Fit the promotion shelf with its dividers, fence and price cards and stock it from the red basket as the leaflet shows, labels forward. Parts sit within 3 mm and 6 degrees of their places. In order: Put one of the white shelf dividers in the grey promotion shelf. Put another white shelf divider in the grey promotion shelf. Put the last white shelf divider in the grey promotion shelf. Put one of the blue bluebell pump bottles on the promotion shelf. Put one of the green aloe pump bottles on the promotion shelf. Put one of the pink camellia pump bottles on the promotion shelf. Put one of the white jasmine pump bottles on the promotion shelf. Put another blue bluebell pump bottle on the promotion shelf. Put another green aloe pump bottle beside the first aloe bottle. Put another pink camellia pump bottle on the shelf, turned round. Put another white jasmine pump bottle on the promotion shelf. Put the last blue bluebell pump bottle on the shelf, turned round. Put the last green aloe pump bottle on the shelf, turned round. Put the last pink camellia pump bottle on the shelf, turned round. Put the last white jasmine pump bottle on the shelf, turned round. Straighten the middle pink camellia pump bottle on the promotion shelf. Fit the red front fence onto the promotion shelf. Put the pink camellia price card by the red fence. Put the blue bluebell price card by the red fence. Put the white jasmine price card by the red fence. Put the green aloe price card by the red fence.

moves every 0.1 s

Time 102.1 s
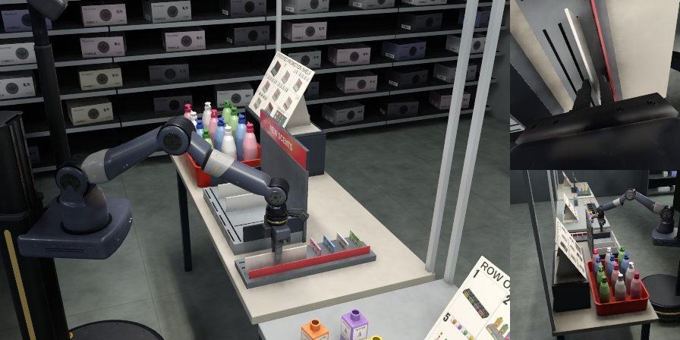C525 R512741597500600500532500405018e438642608

R499509500
R499503500
hold
R499498500500500500482
R499499500
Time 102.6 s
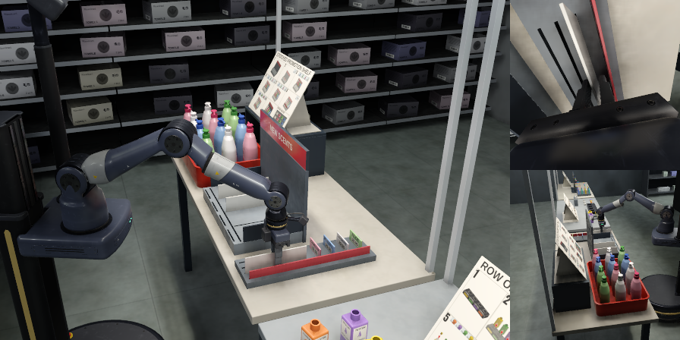C525 R512743597500600500532500405018e439643608

hold
hold
hold
hold
R499492499
R499483499
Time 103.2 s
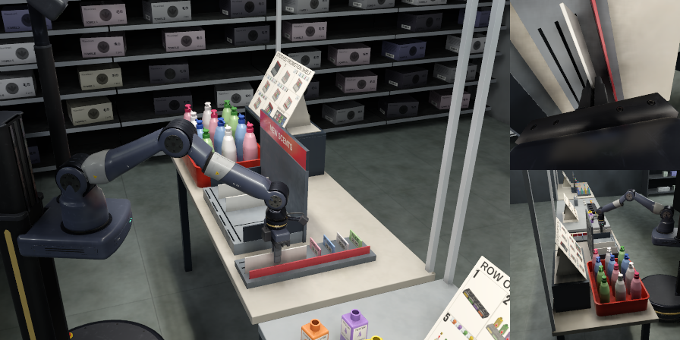C525 R512743597500600500532500405003e439642608

R499472500
R500464500
R500457500
R499453502
R497461510501500500500
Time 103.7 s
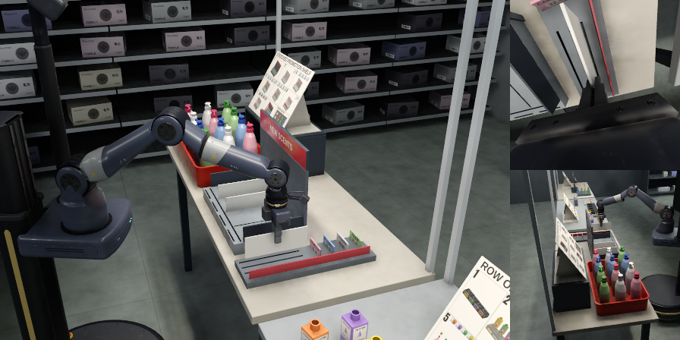C525 R512722598500600500532500405003e434633609

R496473520502500500500
R494487535502500500500
R493495546502500500500
R492498552503500500500
R491499553504500500500
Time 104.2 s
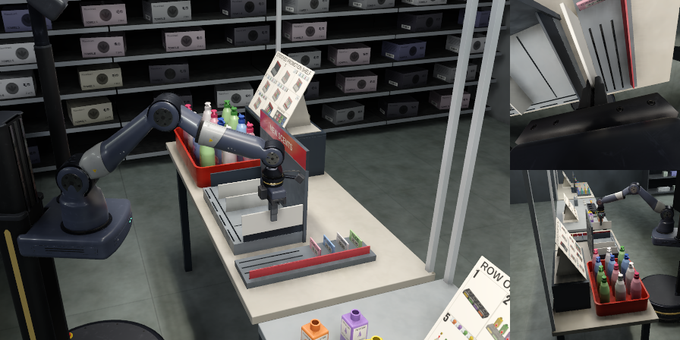C525 R509715615501600503532503405003e430625618

R491499554504500500500
R491499553504500500500
R491499552503500499500
R491500552503500499500
R492507546503500500500
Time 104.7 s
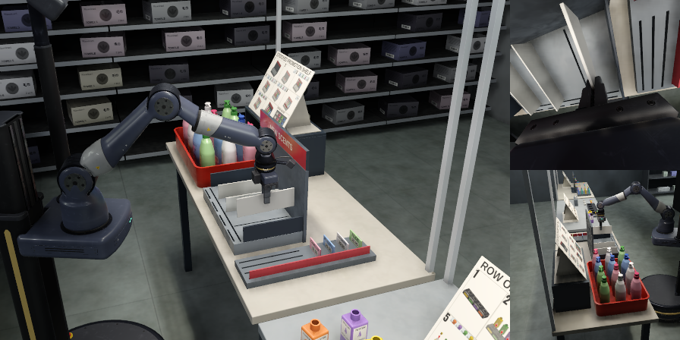C525 R504715647501600510532509406003e427622631

R494516535503500500500
R495525523
R497529512
R499525503
R499518500
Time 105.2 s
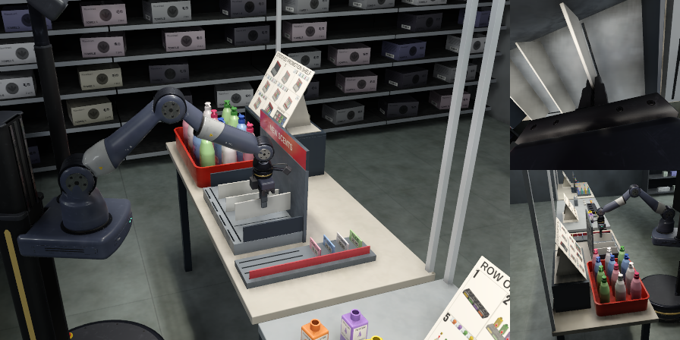C525 R502728659501599512532511406003e430628636

R498509499
hold
hold
hold
R499499499
R498501498
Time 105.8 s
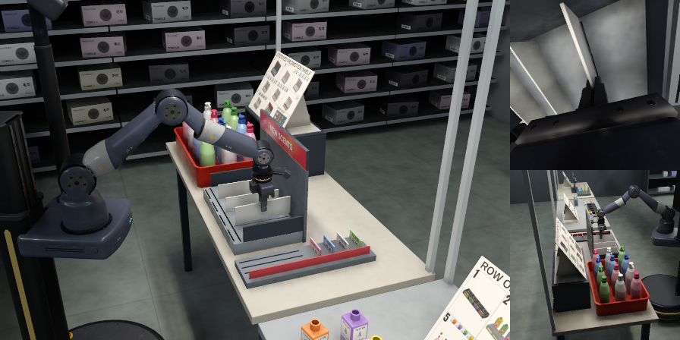C525 R502731659501599512532511406003e431629637

R498503498
R498504499
R499503499
R499502498
R498501497499500499500
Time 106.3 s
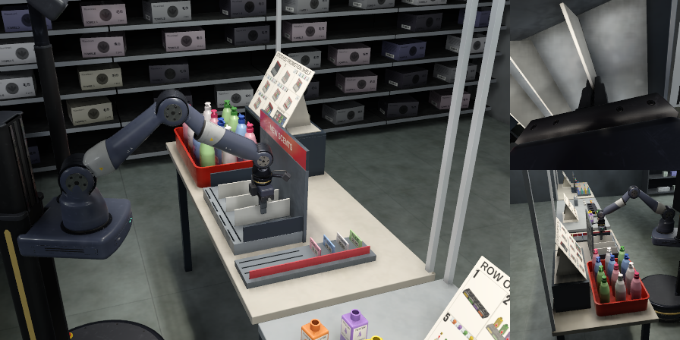C525 R501733658501599512532511406003e431629636

R496501498498500499500
R495502499496500499500
R497503500495500500500
R499504501495500501500
R499504501496500501500
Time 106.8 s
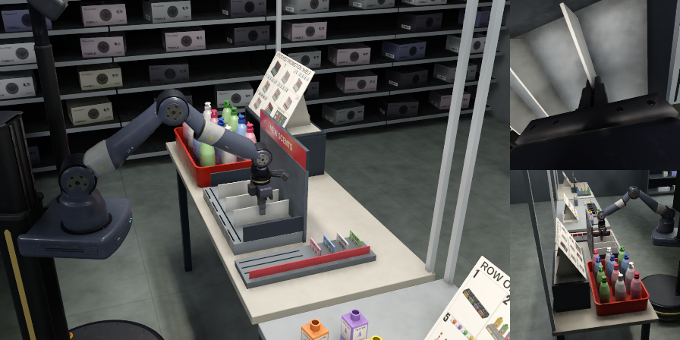C525 R500735658501600505532504405003e431630639

R500503501496501501500
R500503501496501501500
R500504500497500500500
R500504500499500500500
R499504499
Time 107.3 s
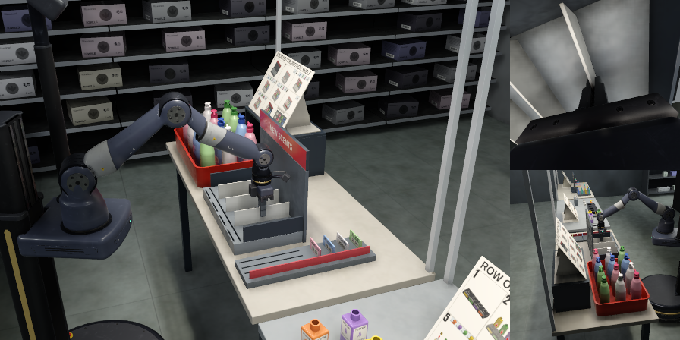C525 R501737659501600500532499405003e432632641

hold
hold
R499499499
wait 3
R499499499500500500517
hold
hold
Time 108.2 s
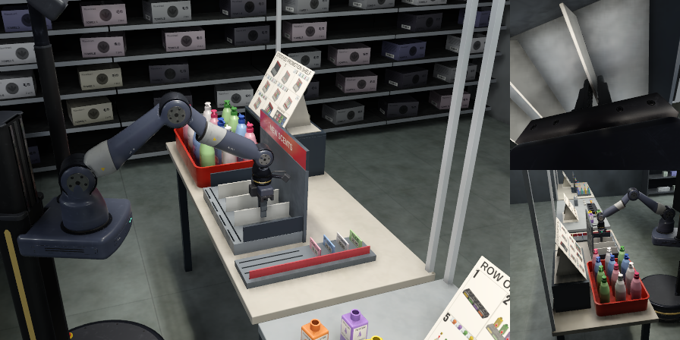C525 R501737659500600500532500405017e432633641

R499499500
hold
hold
hold
R499493499
R498487499
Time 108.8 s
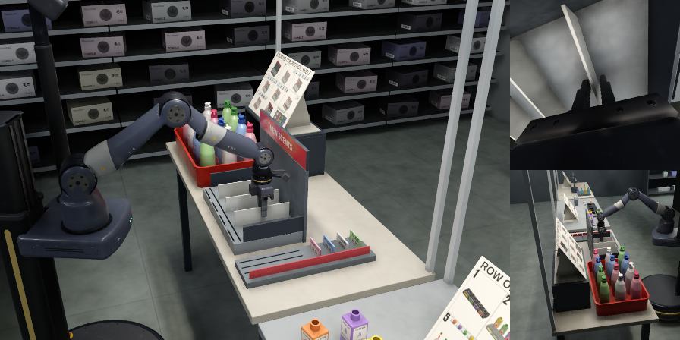C525 R501736659500600500532500405020e432632641

R498478499
R497470500
R490465501500501498500
R480465503501501496530
R472463505502501495500
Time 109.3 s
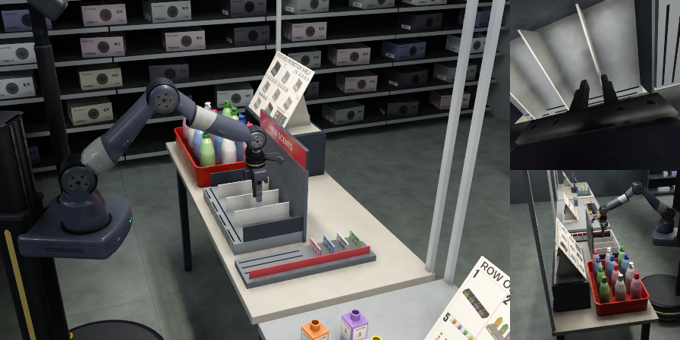C525 R495719660505600501531499405030e424621640

R466462506502501494500
R464462506502501493500
R463462506502500493500
R463461506503501493500
R464462506503501494500
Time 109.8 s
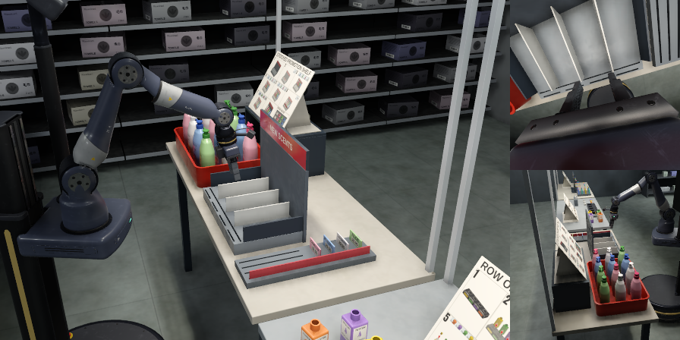C525 R477700663517598505529500404050e399600636

R464463506502501494500
R463463506502501493500
R463462506502501493500
R463462506502501494500
R464463506502501494500
